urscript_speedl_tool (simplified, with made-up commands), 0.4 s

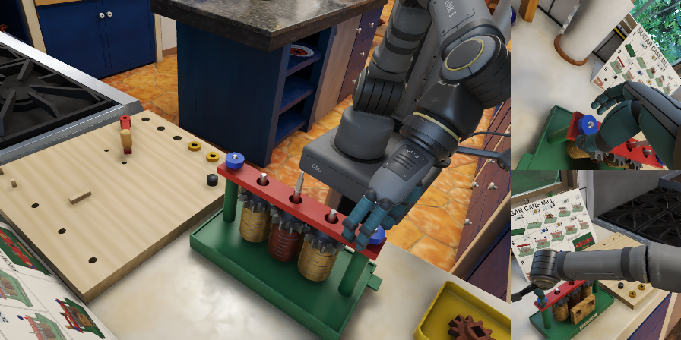R 185 307 296, 0 100 -1, -81 -1 -58, 46, tips 13 10 104, 18 69 105, 3 68 105. Base. Camera 471, 7 61 79, 99 -11 0

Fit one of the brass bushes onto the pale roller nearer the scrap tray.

speedl(in_tool([-0.023, 0.000, -0.107, 0.00, 0.00, 0.00]), a=5)
rq_move(110)
set_thumb([0.000, 0.000, 0.000])
set_index([0.000, 0.000, 0.000])
set_middle([0.000, 0.000, 0.000])
set_base([0.000, 0.000, 0.000])
